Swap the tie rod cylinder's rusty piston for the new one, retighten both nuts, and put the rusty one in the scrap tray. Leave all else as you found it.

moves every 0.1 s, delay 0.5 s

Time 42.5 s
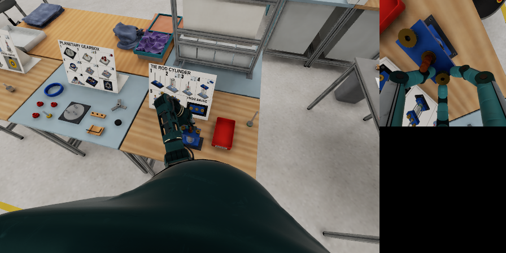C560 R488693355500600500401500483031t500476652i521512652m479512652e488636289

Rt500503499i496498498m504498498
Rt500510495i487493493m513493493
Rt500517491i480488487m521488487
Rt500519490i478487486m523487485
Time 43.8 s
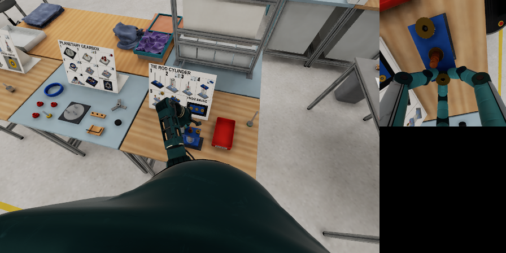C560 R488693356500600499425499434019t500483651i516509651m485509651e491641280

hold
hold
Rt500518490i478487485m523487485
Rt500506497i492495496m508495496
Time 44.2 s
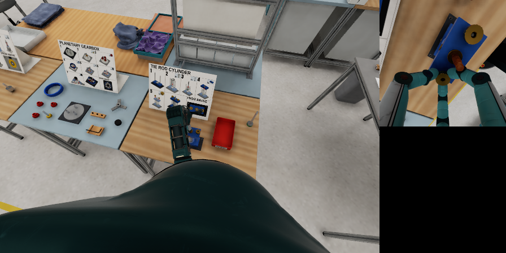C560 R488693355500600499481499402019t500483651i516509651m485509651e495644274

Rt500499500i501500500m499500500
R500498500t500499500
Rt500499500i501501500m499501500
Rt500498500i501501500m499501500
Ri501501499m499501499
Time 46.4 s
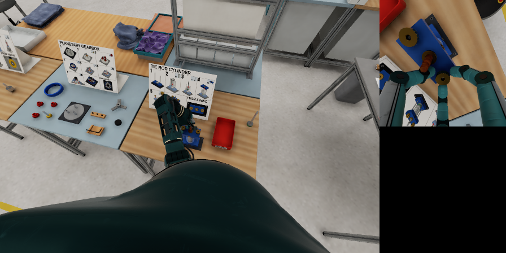C560 R489693355500600500402500483031t500476653i521512652m480512652e489636288

Rt500505500i496498500m504498500
Rt500505500
Rt500505500i496498500m504498500
Rt500505498i494497498m506497498
Rt500516491i480489488m520488488
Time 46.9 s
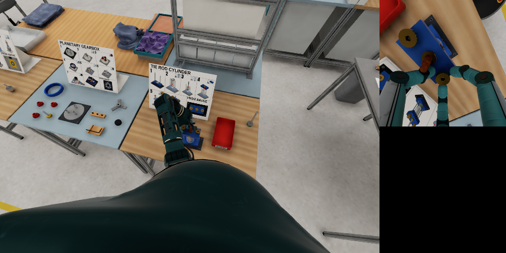C560 R489693355500600500401500483031t500476653i520512652m480512652e488636289

R499501500500496500500t500525484i470482477m531482477
R499500500500477500500t500523486i472484479m528484479
R499499500500456501500i472484480m528484480
R500499500500446501500t500525485i470483477m530483477
R500498499501445500500t500526484i468482475m532482475
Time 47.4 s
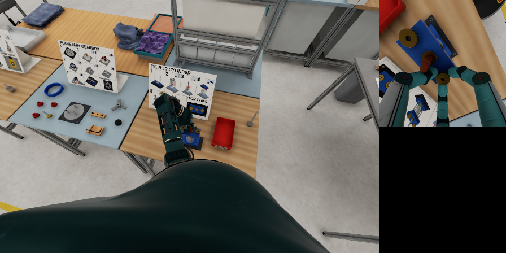C560 R489693355500600500401500483021t500482652i517510652m483510652e488636289

R500498499501445500500
R500498500501448500500
R500498500501467500500
R500497500501488500500
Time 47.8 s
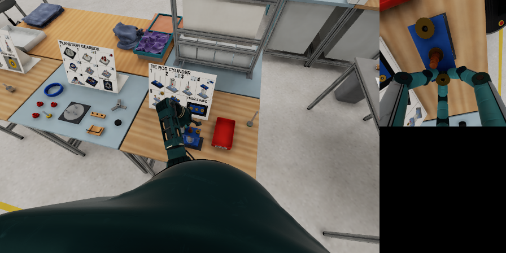C560 R488693356499600499425499434019t500483651i516509651m485509651e491641281

hold
hold
Rt500520489i475485483m525485483
Rt500507497i491495496m509495496
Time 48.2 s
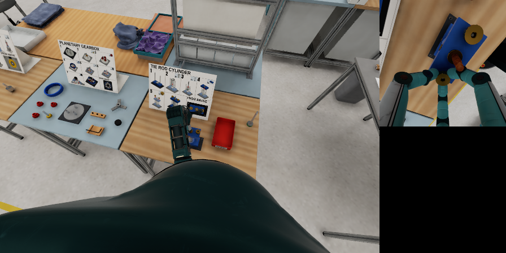C560 R488693356500600499484500401019t500483651i516509651m485509651e496644273

Rt500499500i501500500m499500500
Rt500499500
Rt500499499i501501499m499501499
Rt500498499i501500499
Rm499500499
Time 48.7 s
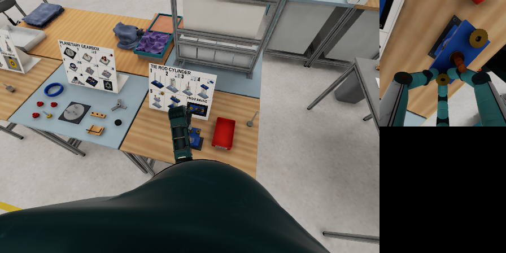C560 R489693356500600500485500401019t500483651i516509651m485509651e496644273

Rt500499500
R500501499500504500500
R500501499499523500500
R500501499499544501500
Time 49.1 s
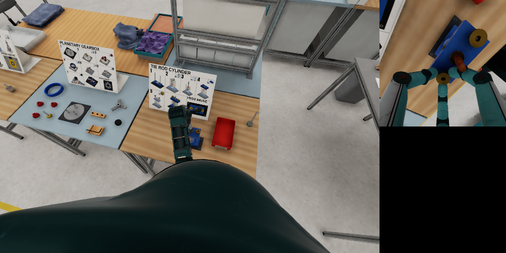C560 R488692356500600500485500401024t500481651i518510652m482510652e496644273

R499501500500554500500
R499501501500555499500
R500500501500555499500
R500500500500552500500
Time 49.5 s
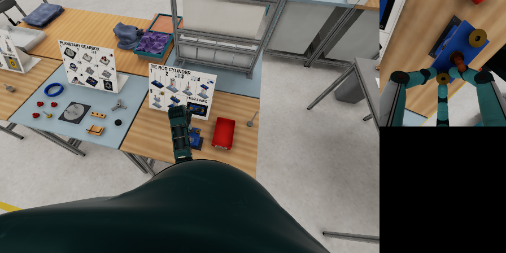C560 R488692356500600500483500401026t500479651i519511651m481511651e496644273

R500500500500533499500t500499501i501501501m499501501
Rt500498501
R500499500500502500500
Rm499501501
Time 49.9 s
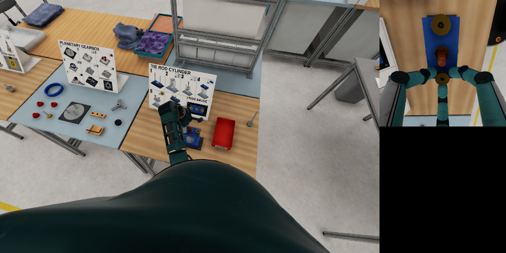C560 R488693356499600500422499438026t500479651i519511651m481511651e491641281

Rt500499500i501501500
Rt500502501i499499501m501499501
Rt500504500i497498500m504498500
Rt500504500
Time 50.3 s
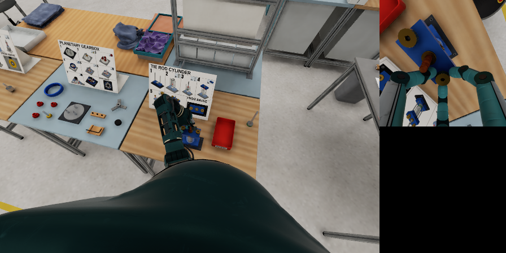C560 R489693355500600500401500483028t500478652i519511652m481511651e488636288

Rt500505500i496497500m504497500
Rt500508496i490494495m509495495
Rt500515492i481489488m519489488
R500500500500496500500t500518490i477487485m523487485
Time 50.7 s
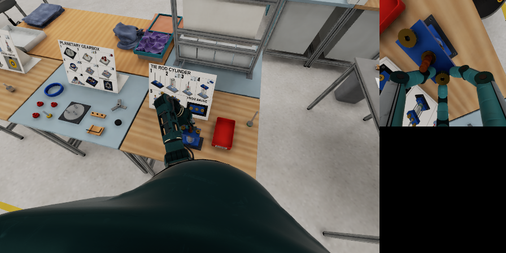C560 R488693355500600500401500483029t500478652i520511652m480511653e488636289

R500500500499477500500t500517491i479488487m521488487
R500499500500456500500t500518490i477487485m523487485
R500498499500446501500t500519489i476486484m524486484
R500498499500444500500t500522488i473484481m527485481
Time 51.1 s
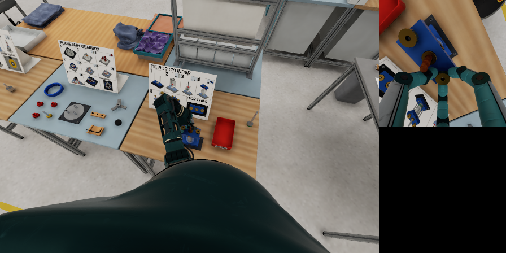C560 R488693355500600500401500483021t500481652i516509652m484509652e488636289

R500498500501444500500t500525485i470483477m530483477
R500498500501448501500i469482476m531482476
R500498500501468501500t500525485
R500497500501488500500
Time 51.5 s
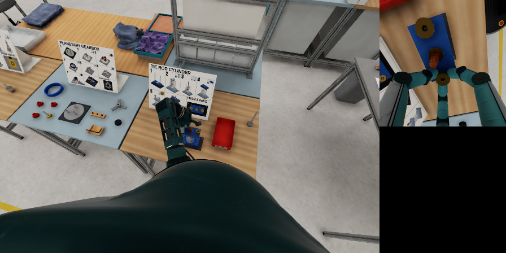C560 R489693355500600499418499443020t500482651i516509651m485509651e490639283

hold
hold
Rt500519490i475486484m524486484
Rt500507497i491495496m509495496
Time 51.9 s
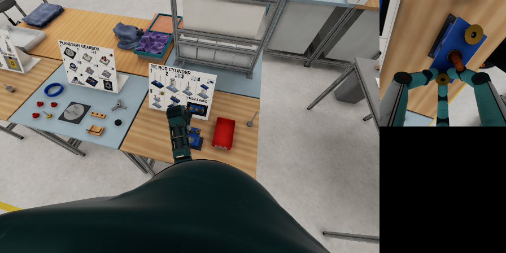C560 R488693356500600499484499401019t500482651i515509651m485509651e496644274

Rt500499500i501500500m499500500
R500498500t500499500
Rt500498499i501501499m499501499
Ri501501499m499501499
Rt500498499
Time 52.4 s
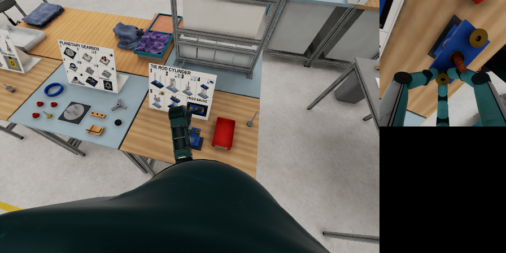C560 R488693355500600500486500401019t500482651i516509651m485509651e496644273

Rt500499500
R500501500500504500500
R500501499500523500500m499501500
R500501499499544500500
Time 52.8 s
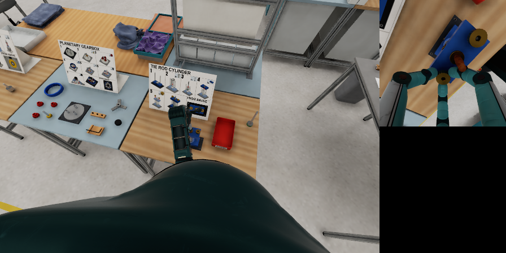C560 R488692356500600500485500401025t500480651i518511652m483510652e496644274

R500501500500554500500t500499501i501501501m498501501
R499500501500556500500t500498501
R499500501500555500500
R500500501500552499500i501501501
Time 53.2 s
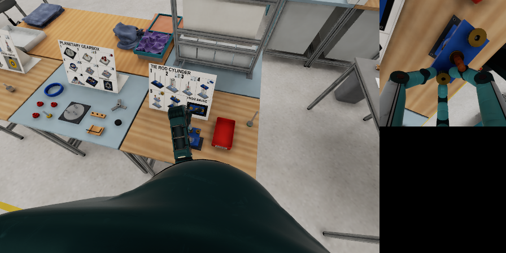C560 R488693356500600500479500402026t500479651i519511651m482511651e496644274

R501500500499533499500i501501500m499501500
hold
R500499500t500499501
R500499500500500500500
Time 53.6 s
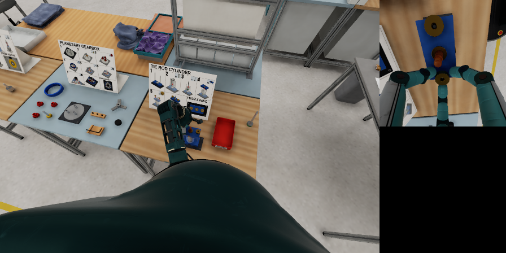C560 R489693355499600500411499455030t500477652i520511652m480511652e490639284

hold
hold
Rt500503499i498499500m501499500
Rt500506499i496498500m503498500
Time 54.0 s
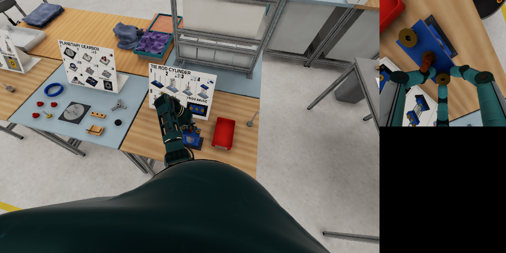C560 R489693355500600500401500483031t500476652i521512652m479512652e488636289

Rt500505500
R500500499t500504500i496498500m503498500
Rt500499500i496498500m503498500
Ri501500500m503498501
Rt500508497i491495496m508495497
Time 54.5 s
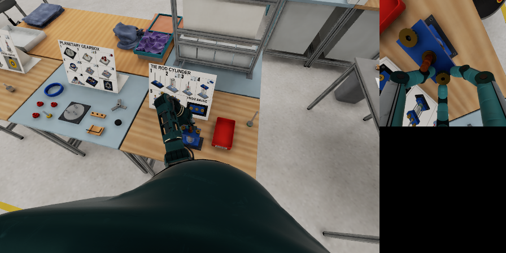C560 R489693356500600500401500483030t500477652i520512652m479512652e488636289

Rt500521490i476486484m523487485
R500500500500496500500t500524488i472484481m526485481
R500500500500477500500t500520490i476486484m523487484
R499499500500456500500t500518491i478488487m520488487
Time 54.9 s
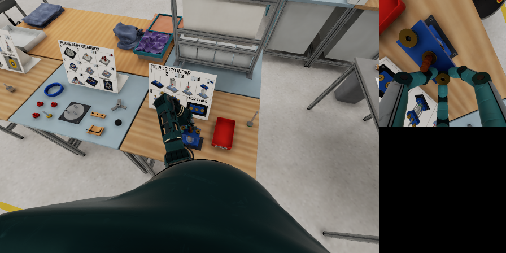C560 R489693355500600500401500483024t500480652i517510653m482510652e488636289

R500499500500446501500i478487486
R500499499500445501500t500520490i476486485m522487486
R499499499501445500500t500521489i474486483m524486484
R499498500501448500500t500522488i474485482m525486483
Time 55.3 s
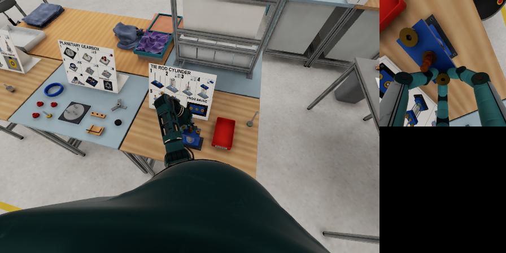C560 R489693355500600500405500469019t500482652i516509652m485509651e489637286

R500498500501467501500t500521489i475486483m524486484
R500498500501488501500
hold
Rt500520489i476486484m523487485
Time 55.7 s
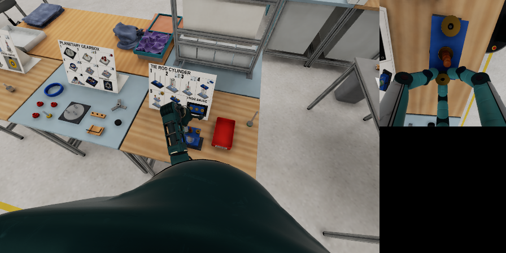C560 R488693355500600499457499410019t500482652i515509652m485509651e494643276

Rt500515492i481490489m518490489
Rt500505498i493496497m506496497
Rt500499500i501500500m499500500
Rt500499500
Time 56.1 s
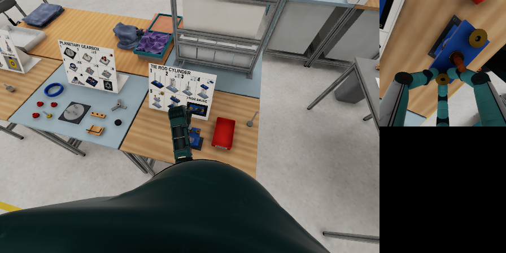C560 R488693356500600500486500401019t500483652i515509652m485509651e496644273

Rt500498500i501501500m499501500
Rt500498499i501501499m499501499
Rt500497499i502501499m498501499
Rt500498500m498501500
R500501500500504500500
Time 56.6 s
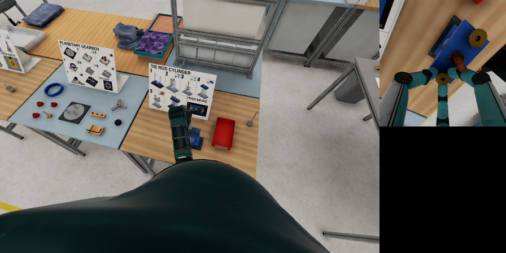C560 R488693356500600500485500401023t500481652i517510652m483510652e496644273

R500501499500523500500t500499501
R499501499499544500500i501501501m499501501
R499500500500554500500t500499501
R500500501500556500500t500499500
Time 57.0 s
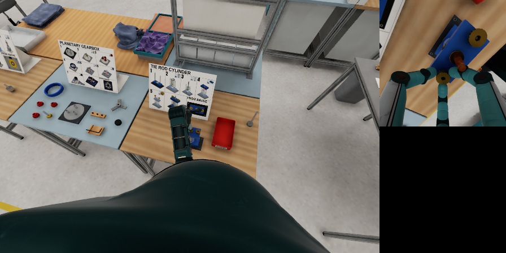C560 R488692356500600500485500401027t500478651i519511652m482511651e496644273

R500501501500556500500m499501500
R500500501500551499500
R500499501499532499500
R500499500499512499500
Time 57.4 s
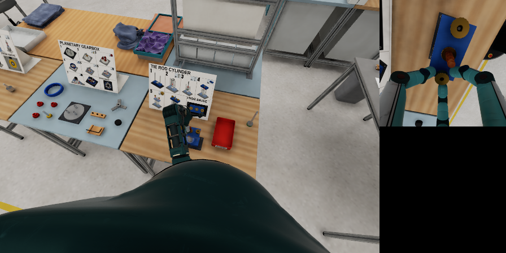C560 R488693355499600500436499423030t500477653i520512652m480512652e492642278

hold
hold
hold
hold
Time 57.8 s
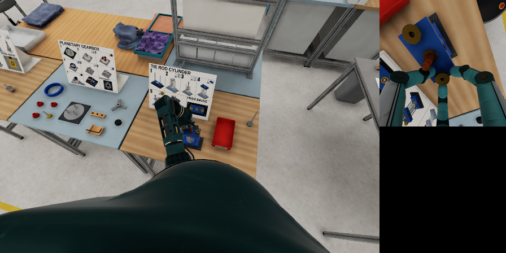C560 R488693355500600500402500481032t500476652i521512652m479512652e488636288

Rt500505500i496497500m504498500
hold
Rt500505500i496497500m504498500
Rt500500499i496498500m504497500
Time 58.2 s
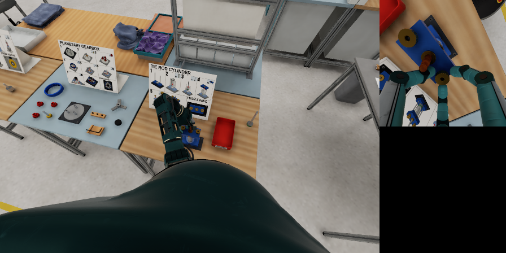C560 R488693355500600500401500483032t500476652i521512652m479512652e488636289

R500500500t500510495i487493493m512493493
Rt500520490i477486485m523487485
Rt500524488i473484480m527484481
Rt500523488
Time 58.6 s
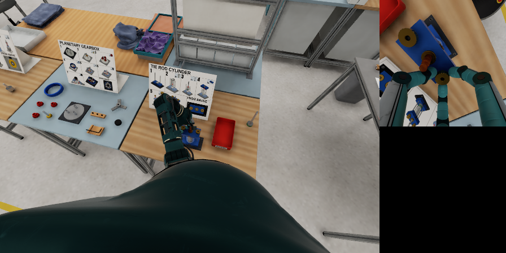C560 R488693355500600500401500483025t500480653i518510653m482510653e488636289

R500499500500487501500t500519490i478487485m521488486
R500499500500465501500i478487486
R500499500500450500500m521488487
R500499500501445500500t500520490i476486484m522487485
R500498500501445501500t500523488i473484481m526485482
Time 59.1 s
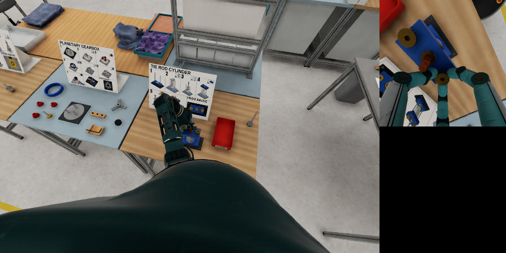C560 R488693355500600500401500483020t500481652i515509652m485509651e488636289

R500498500500445501500t500525486i470482477m529483479
R500498500501457500500t500526484i469482475m530482477
R500498500502478500500t500525485i469482476m530482478
Ri470482476m529483478
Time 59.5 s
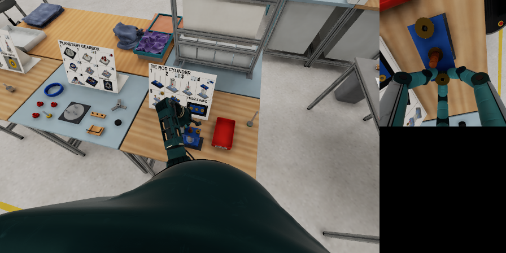C560 R488693355500600499425499434020t500481651i515509652m485509651e492641279

Rm529482478
hold
Rt500513494i483490490m516490491
Rt500499500i499500500m501500500
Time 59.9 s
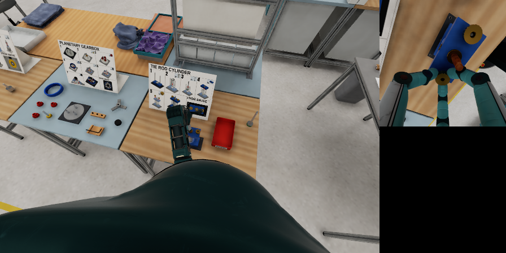C560 R488693355500600499480499402019t500482651i515509652m485509651e495644274

Ri501500500m499500500
Rt500499500i501501500m499501500
Rt500499499i501500499m499501499
R500500500t500498499
Rt500498500i500500499m499501499
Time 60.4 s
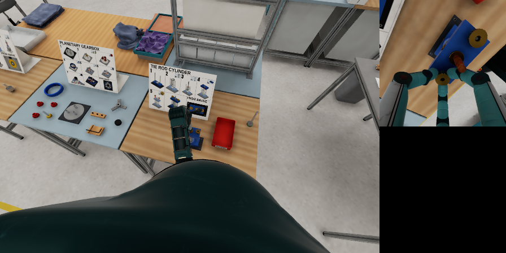C560 R488693356500600500485500401020t500482651i516509652m484509651e496644273

Rt500499500
R500500499499513500500
R500501499499535500500t500501500
R499501500499550500500t500500501i501501500m499500500
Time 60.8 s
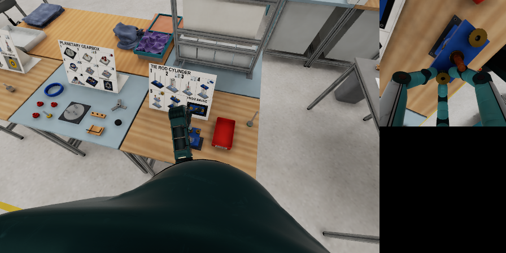C560 R488692356500600500485500401025t500480652i518511652m482510652e496644273

R499501501500555500500t500499501m499501501
R500501501500555499500
R500500500500555499500
R500499500500543499500t500499500i501501501
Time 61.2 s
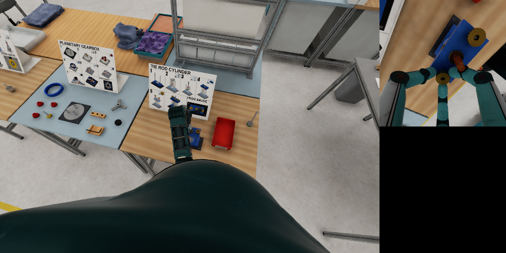C560 R488692356499600500471499404027t500478651i518511652m481511651e494643275

R501500500500522499500m499500500
R501500500499506500500
Rt500499500
Rm499500501
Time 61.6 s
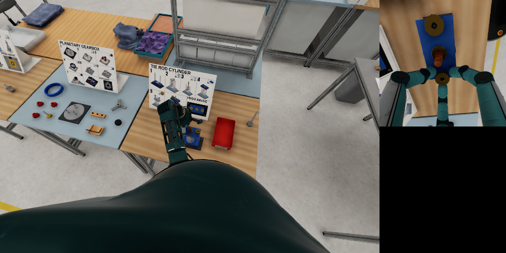C560 R489693355499600500411499455029t500478652i519511652m480511652e489638285

Rt500504501i496497500m503498501
hold
Rt500505500i495497500m505497500
Rt500504498i496498498m505497498
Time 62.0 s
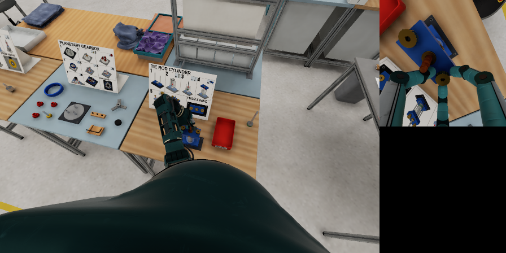C560 R489693355500600500401500484031t500477652i521512652m480512652e488636289

Rt500510495i487492493m513492493
Rt500516492i480488488m520489488
R500500500500487500500
R499499500500465500500t500516492i480488488m520489488
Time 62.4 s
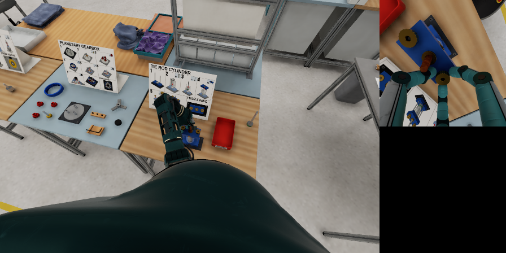C560 R489693355500600500401500483026t500479653i518510653m481511653e488636289

R499499500500450501500
R500499500501445501500t500517491i479488486m521488487
R500498500501444500500t500519490i476486484m523487485
R499498499501444500500t500521488i474485481m526485482
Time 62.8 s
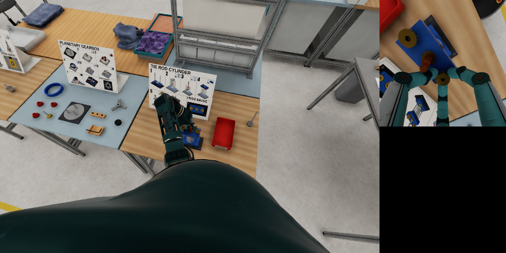C560 R489693355500600500402500481020t500482652i516509652m484509652e488636289

R499498500501457500500t500523487i472484480m528484480
R500498500501479501500
hold
hold
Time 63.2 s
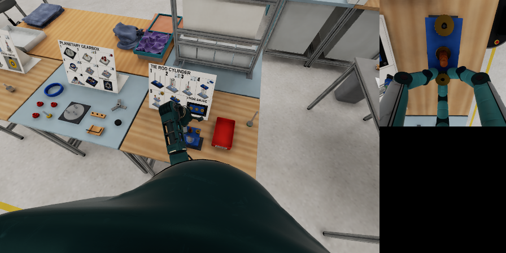C560 R488693356500600499440499420020t500482652i515509652m484509652e492641279

Rt500517491i478487486m522487486
Rt500506497i492495496m508495496
Rt500499500i501500500m499500500
Rt500499500
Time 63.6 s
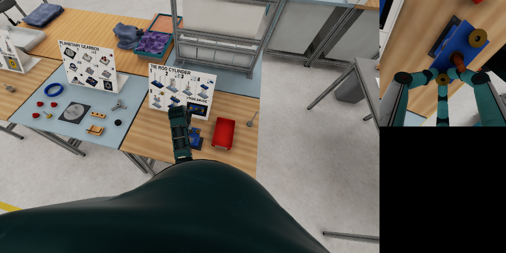C560 R488693356500600500486500401019t500482651i515509651m485509651e496644273

Rt500498500i501501500m499501500
Ri501501499m499501499
Rt500498499m498501499
R500500500t500499500
R500500500500504500500
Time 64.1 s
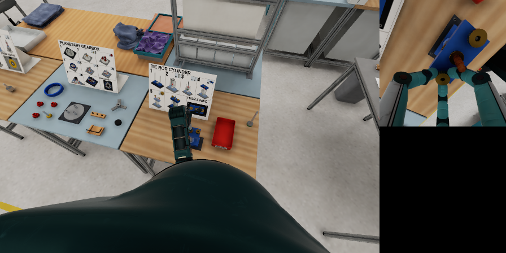C560 R488693356500600500485500401023t500480652i517510652m483510652e496644273

R500501499500523500500
R499501499499544500500i501500500
R499501500499554500500t500499500i501501501m499501501
R500501501500555499500t500499500
R500500501500556499500
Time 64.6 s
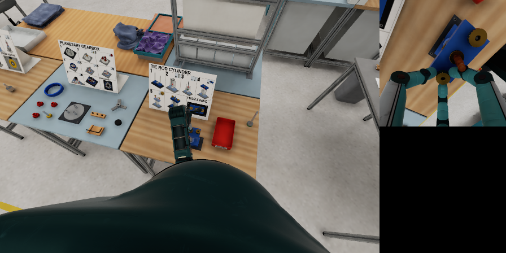C560 R488692356500600500484500401027t500478651i519511651m481511651e496644274

R500499501500552499500t500499500i501501500
R500499501500532499500
R500500500500511500500m499500500
Rt500499500
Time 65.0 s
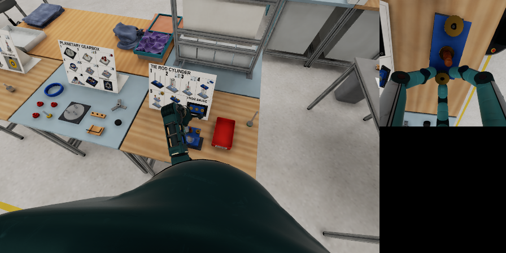C560 R488693355499600499429499430029t500478652i519511652m480511652e491641281

hold
hold
hold
Rt500504500i497498500m504498500
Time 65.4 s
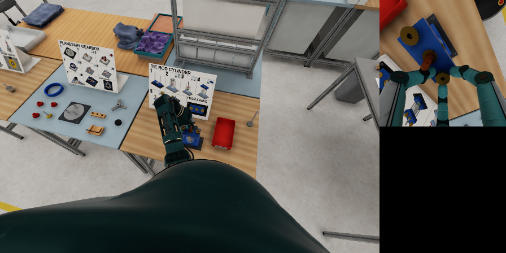C560 R488693355500600500402500483031t500477652i520512652m480512652e488636288

hold
Ri497498500
Rt500504500i496498500m504498500
Rt500499500
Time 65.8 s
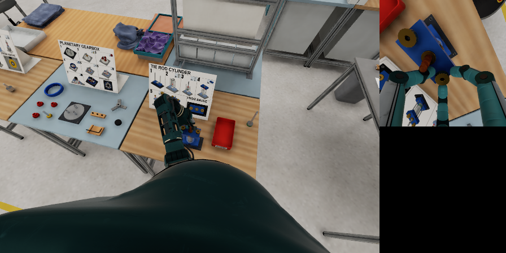C560 R488693355500600500402500483032t500476652i521512652m479512652e488636289

Rt500512494i484491491m516491491
Rt500525486i470483478m530482477
Rt500530481i465480470m536479469
R500499500500488500500t500529482i466480472m534480471
